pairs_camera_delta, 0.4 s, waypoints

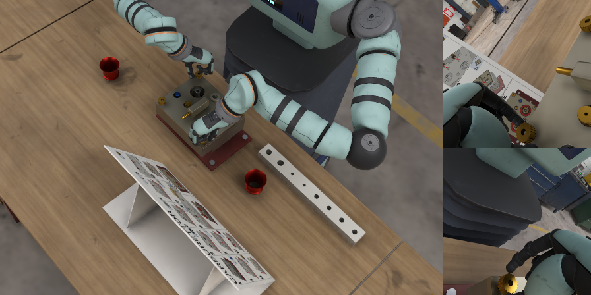R -58 -195 1523, -6 50 86, 100 -1 8, 14, tips 7 20 105, 19 56 105, 6 37 62. L -45 -18 1426, -6 51 86, 91 -33 26, 13, tips 12 -21 104, 13 -58 105, 5 -36 62. Base. Camera 2143, 6 -50 -86

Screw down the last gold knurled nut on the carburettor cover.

R: position x=+0 y=+0 z=+0 grip=-14 thumb thumb_x=-1 thumb_y=+15 thumb_z=-1 index index_x=+2 index_y=-15 index_z=-2 middle middle_x=+0 middle_y=+0 middle_z=+0 | L: position x=+0 y=+0 z=+0 grip=-1 thumb thumb_x=+0 thumb_y=+0 thumb_z=+0 index index_x=+0 index_y=+0 index_z=+0 middle middle_x=+0 middle_y=+0 middle_z=+0 | base forward=+0 left=+0 turn_left=+0.0
